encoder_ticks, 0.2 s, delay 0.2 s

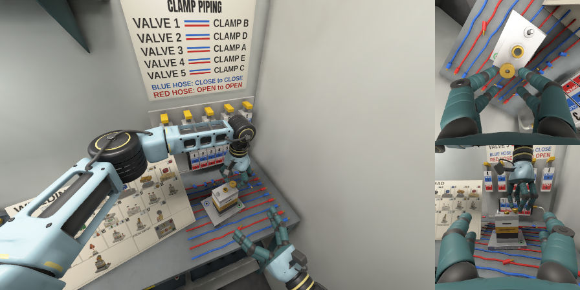R joints -38 37 -22 135 10 9 92, 357 -65 1011, 76 64 7, 64 -77 0, 112, tips 19 -66 131, 19 66 131, -19 66 131, -19 -66 131. L joints 90 11 -92 73 -90 88 132, 515 6 1011, 0 0 -100, 35 94 0, 33, tips 19 24 131, 19 -25 131, -19 -24 131, -19 24 131. Torso joints 757. Base. Camera 138 13 1470, 77 12 -62, 16 -99 0
1613,2469,1800,3581,2160,2154,3097,112,19,-66,131,19,66,131,-19,66,131,-19,-66,131,3068,2174,1001,2878,1025,3049,3546,33,19,24,131,19,-25,131,-19,-24,131,-19,24,131,757,0,0,2048

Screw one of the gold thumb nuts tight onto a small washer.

1613,2469,1800,3581,2160,2153,3097,112,19,-66,131,19,66,131,-19,66,131,-19,-66,131,3068,2187,1002,2882,1026,3051,3835,33,19,24,132,19,-25,131,-19,-24,131,-19,24,131,757,0,0,2048
